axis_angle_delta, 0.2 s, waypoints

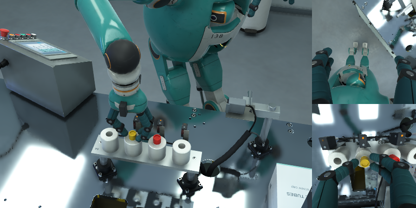R 443 -575 189, 2 4 -100, 71 71 4, 22, tips 0 -19 145, 12 20 146, -12 20 146. L 367 -63 355, 0 0 -100, 0 -100 0, 126, tips 0 75 145, 12 -74 147, -12 -74 147. Camera 1013 -878 898, -61 40 -69, 54 84 1

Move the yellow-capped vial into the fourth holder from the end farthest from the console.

right position: 0.0 0.0 0.0; gripper: 1.5; thumb: 0.0 0.4 0.0; index: 0.0 -0.4 0.0; middle: 0.0 -0.4 0.0
